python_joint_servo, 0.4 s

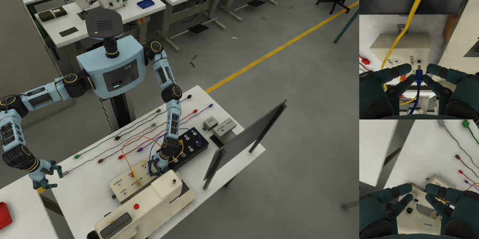R joints 94 101 -82 99 100 -89 -127, 390 -522 297, 21 15 -97, -57 82 0, 20, tips 19 -19 109, 19 18 108, -19 21 131, -19 -21 131. L joints 60 -5 -62 43 -107 68 35, 553 -109 100, -1 -51 -86, 100 -1 0, 24, tips 19 20 109, 19 -20 109, -19 -13 131, -19 13 130. Torso joints 762. Base. Camera 959 -329 1306, -41 38 -83, 61 79 6
right.servo_j([1.636, 1.771, -1.439, 1.726, 1.745, -1.552, -2.210])
right.gripper.move(0.020)
right.move_thumb(0.019, -0.019, 0.109)
right.move_index(0.019, 0.018, 0.108)
right.move_middle(-0.019, 0.021, 0.131)
right.move_ring(-0.019, -0.021, 0.131)
left.servo_j([1.051, -0.086, -1.073, 0.744, -1.866, 1.182, 0.605])
left.gripper.move(0.024)
left.move_thumb(0.019, 0.020, 0.109)
left.move_index(0.019, -0.020, 0.109)
left.move_middle(-0.019, -0.013, 0.131)
left.move_ring(-0.019, 0.013, 0.130)
torso.move(0.762)
base.move(0.000, 0.000, 0.000)

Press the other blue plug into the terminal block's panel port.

right.gripper.move(0.021)
right.move_index(0.019, 0.018, 0.109)
left.servo_j([1.043, -0.094, -1.079, 0.721, -1.870, 1.163, 0.592])
left.gripper.move(0.023)
left.move_middle(-0.019, 0.002, 0.124)
left.move_ring(-0.019, -0.002, 0.124)
